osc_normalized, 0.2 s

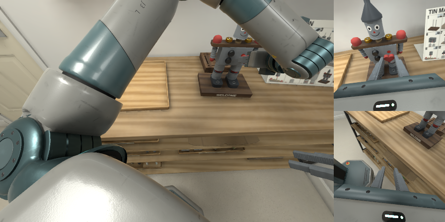R 455 -193 864, 13 70 -70, 98 -18 0, 33. L 713 75 978, 73 47 -50, 55 -84 0, 38. Base. Head 36 51. Camera 116 43 1265, 51 37 -78, 59 -81 0

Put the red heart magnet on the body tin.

[0.000, 0.000, 0.000, 0.000, 0.000, 0.000, 0.49, 0.076, 0.045, 0.004, 0.000, 0.000, 0.000, 0.42, 0.000, 0.000, 0.000, 0.000, 0.000]
